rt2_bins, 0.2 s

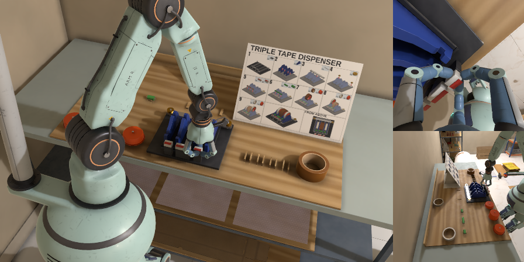R 256 -200 64, 0 0 -100, -97 -25 0, 12, tips 0 -20 132, 11 6 131, -7 6 131. Base. Camera -612 -445 1035, 69 21 -69, 32 -95 3

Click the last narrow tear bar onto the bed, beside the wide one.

0 128 128 129 128 128 128 255 128 128 128 128 128 128 128 128 128 128 128 128
